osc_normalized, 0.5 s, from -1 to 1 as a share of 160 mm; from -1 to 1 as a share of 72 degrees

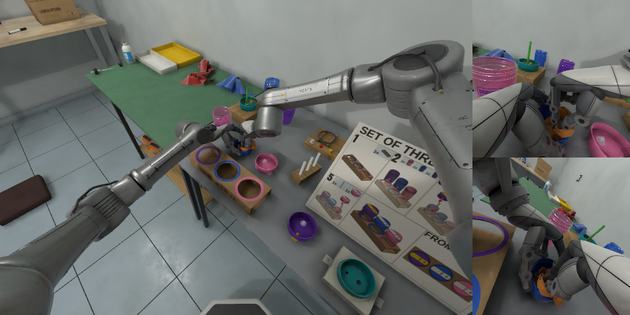R 708 -39 28, 3 4 -100, 94 34 5, 0, tips 17 39 135, 23 51 134, 7 47 133, -11 46 60. L 711 -29 27, -23 -72 -66, -95 31 -1, 77, tips 12 -8 134, 26 -101 135, 7 -101 135, -11 -46 60. Base. Camera 133 0 608, 66 0 -75, 0 -100 0

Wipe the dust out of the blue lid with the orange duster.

[0.026, 0.030, 0.001, 0.000, 0.000, 0.000, 1.00, 0.000, 0.006, 0.001, 0.000, 0.000, 0.000, 0.000, 0.000, 0.000, 0.000, 0.000, 0.000, 0.000, -0.002, 0.000, 0.000, 0.000, 0.000, -0.20, -0.009, 0.007, 0.000, -0.002, 0.014, -0.002, -0.003, 0.016, -0.007, 0.000, 0.000, 0.000, 0.000, 0.000, 0.000]
